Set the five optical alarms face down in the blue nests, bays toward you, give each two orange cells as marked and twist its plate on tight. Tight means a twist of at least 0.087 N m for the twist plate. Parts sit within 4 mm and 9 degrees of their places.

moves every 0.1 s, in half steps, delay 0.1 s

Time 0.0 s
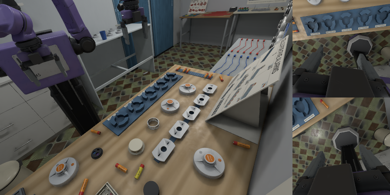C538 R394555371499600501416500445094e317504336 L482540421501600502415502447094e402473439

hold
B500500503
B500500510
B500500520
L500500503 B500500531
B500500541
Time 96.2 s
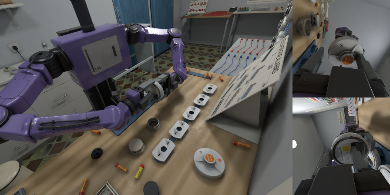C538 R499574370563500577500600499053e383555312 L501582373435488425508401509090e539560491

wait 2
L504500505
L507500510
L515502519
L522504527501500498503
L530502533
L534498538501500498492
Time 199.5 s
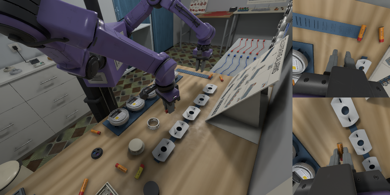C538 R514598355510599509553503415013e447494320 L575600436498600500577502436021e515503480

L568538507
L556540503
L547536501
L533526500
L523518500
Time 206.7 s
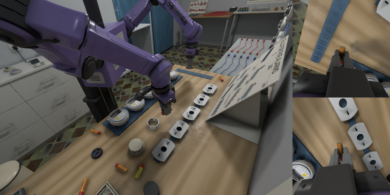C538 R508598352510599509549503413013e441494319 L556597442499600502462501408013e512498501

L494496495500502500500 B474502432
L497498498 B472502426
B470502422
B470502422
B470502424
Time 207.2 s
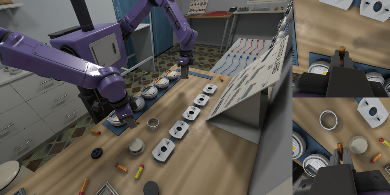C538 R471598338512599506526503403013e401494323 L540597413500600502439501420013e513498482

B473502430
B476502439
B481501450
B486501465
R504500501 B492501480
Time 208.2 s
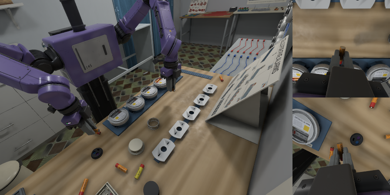C538 R434598334513599503502503400013e358494338 L519597391500600502423501437013e508498462

hold
hold
hold
R503500502500496500500 L499500502500504500500 B500500500
R505500506500492500500 L495498504500508500500
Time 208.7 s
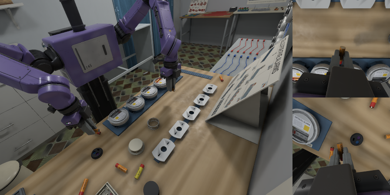C538 R434598334513599503502503400013e358494338 L519597391500600502422501437013e508498462

R512500517500482500500 L487498507500518500500
R519502527498474499500 L480500510500526500500
R526502538497464500500 L473502512500536500500
R527504544497458500500 L469502517500542500500
R529502548498456499500 L467502517500544500500
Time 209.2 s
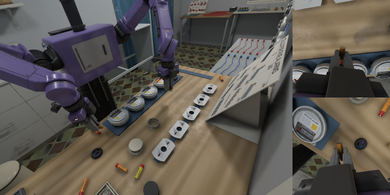C538 R437599340512599504521502402013e362494337 L514597393501600502412502453013e508498465

R529502548500454500500 L465502519500546500500
R529502548498454499500e529512485 L464502520500546500500e510506523
R529502545498454499500 L464502520500546500500
R529502548498454499500 L464502520502546501500
R529500548498454499500 L466502522502546501500
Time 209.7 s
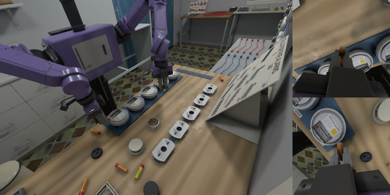C538 R442599349511599507549501413013e367496335 L508597398502600501402502481013e510498468

R527500546499456502500 L464502520502546501500
R526500545499458502500 L465504519499546502500
R525502542500462500500 L467502517499546502500
R524506538498470499500 L465502516500546500500e509510517
R520510530498480499500 L464500518500546500500e511510516
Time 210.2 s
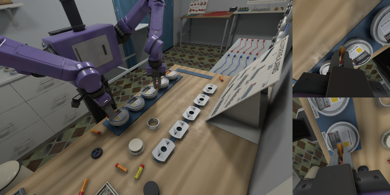C538 R448599358508599508573500431013e376497334 L501598402501600501401501514013e511499472

R516510525500488500500 L463502519500544500500
R512508517 L463500519500544500500
R509506512 L464502518500544500500
L462502516500544500500
R500502503 L463502515500544500500
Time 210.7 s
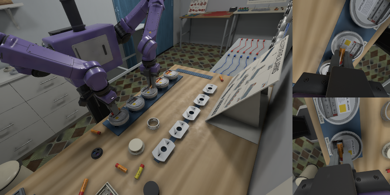C538 R451601362507599509578500437013e382497334 L493598406502600500411502545013e512500475

L463504515502536501500
L466504514500530500500
L472508514500518500500e504506501
L476510512
L483508509
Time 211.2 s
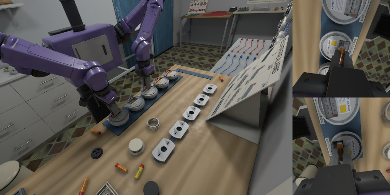C538 R451601363507599509578500437013e382497335 L486599410502600500423501564013e513501475

L488506506
L493504502
hold
hold
L500500500
hold
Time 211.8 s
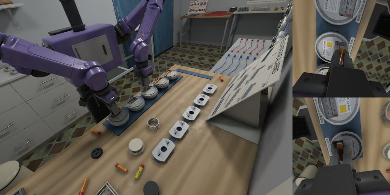C538 R451601363507599509578500437013e382497335 L485600411502600500423501564013e513501474

L499500502500502500500
hold
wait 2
R500502500 L498502499
R500504500
R498508499 L498506499
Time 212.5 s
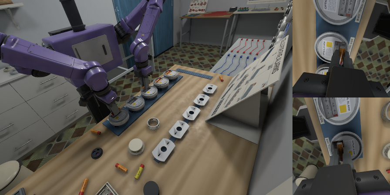C538 R451602363507599509578500437013e383497335 L485601411502600500424501565013e513501474

R500510500 L498510499
R500510500 L500512500
R502510501 L502510501
R502508501 L502508501
R500506500e501508496
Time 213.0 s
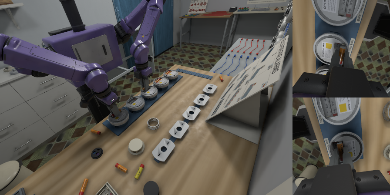C538 R451603363507599509578500437013e384498334 L485602411502600500424501565013e513502473

R500504500
L500502500
hold
hold
hold
hold
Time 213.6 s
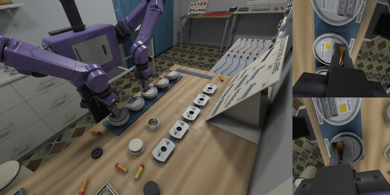C538 R451604363507599509578500437013e383499334 L485603411502600500424501565013e513502473

R498504499
R498506496
hold
R496506495
hold
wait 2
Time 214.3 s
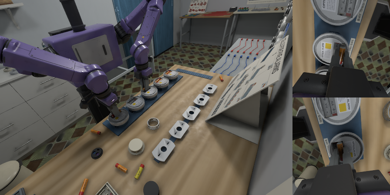C538 R451604362508599510578500437013e383499333 L485603411502600500424501565013e513502473

hold
R498502496
hold
R498500496
R500498497
R498496499
R500498500
R497502500
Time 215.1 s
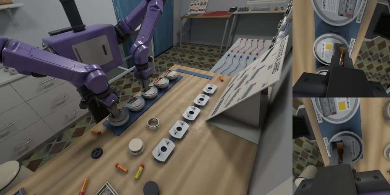C538 R450604362507599509578500437013e383499334 L485603411502600500424501565013e513502473

R498506499
hold
hold
hold
hold
R502502501
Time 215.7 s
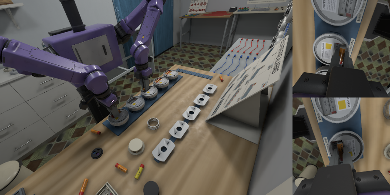C538 R450604362507599509578500437013e383499334 L485603411502600500424501565013e513502473

R503502502
hold
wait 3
R500500503
R500498503
R500496503
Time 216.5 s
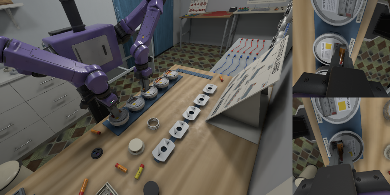C538 R450604362507599509578500437013e383499334 L485603411502600500424501565013e513502473

R502496501
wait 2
R502500501
hold
R502502501
hold
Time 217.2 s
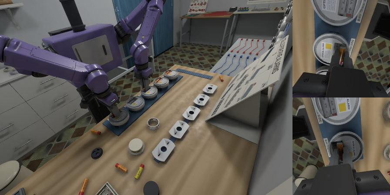C538 R451604362507599509578500437013e384498334 L485603411502600500424501565013e513502473

hold
hold
R500500500500500500515 L500500500500500500515
R500498500500500500506 L500500500500500500506
hold
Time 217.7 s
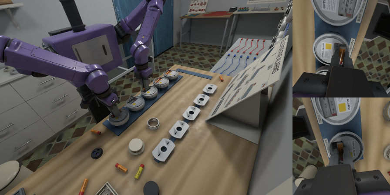C538 R451604362507599509578500437027e384498334 L485603411502600500424501565022e513502473

hold
R500500500
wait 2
R500498500 L500496500
R499496502497500500492 L500492500500500500493
R499494502495500504500 L500490500
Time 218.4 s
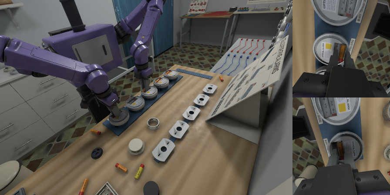C538 R451604362507599509578500437012e384498334 L485603411502600500424501565019e513502473

R498494503490500507488 L501492498500498500487
R495494504487500510500 L504494498
R495498504486500512500 L505496496500498500481
R495502504490500510500 L504500498
R498506503 L503506500
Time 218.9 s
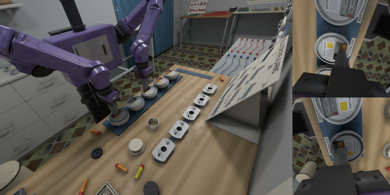C538 R450603363502600501578500437000e387495338 L485601410502600500423501564000e513501474

R499508502498500503500 L500510500
R499510502 L500512500
R500512500 L497512500
R500512500 L499512502
R502510501 L497510500
